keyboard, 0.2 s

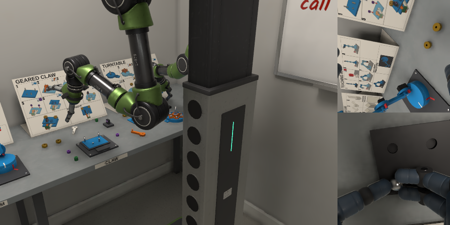R -40 678 1714, 0 100 0, -79 0 -62, 5, tips 0 -11 129, 12 10 131, -12 12 131. L -464 460 1177, -68 56 47, 46 83 -32, 126, tips 0 75 145, 12 -74 147, -12 -74 147. Base. Camera 692, 0 39 92, 100 1 0

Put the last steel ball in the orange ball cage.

R> r4 x5
